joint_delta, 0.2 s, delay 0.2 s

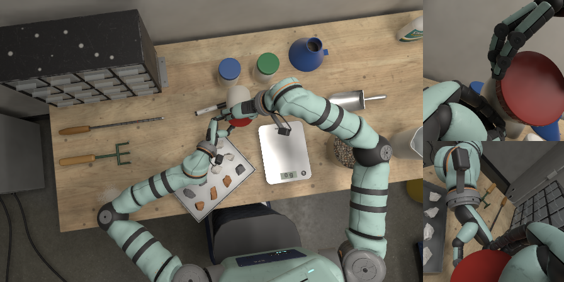R joints 100 38 -57 77 133 -89 4, 523 24 229, 1 -1 -100, 11 99 -1, 68, tips 11 -3 104, 18 78 106, 3 78 105. L joints 61 59 -52 125 33 -49 150, 523 33 161, 22 -92 -34, -97 -22 -1, 0, tips 13 -36 100, 17 -45 103, 4 -44 103. Torso joints 231. Camera 384 138 1047, 10 -3 -99, -14 -99 1

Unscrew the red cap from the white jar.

R494449532403612386345481t505538497i499480499m500491500 L502499499500500501499500t499502505i501502503m500502503
